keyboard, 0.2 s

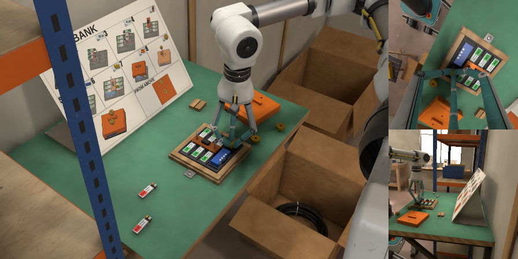R 90 696 738, 0 100 0, -80 0 60, 1, tips 0 -10 198, 5 4 198, -4 4 198. Camera 1582, 0 66 75, 100 1 0

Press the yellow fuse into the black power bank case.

> f1 z10
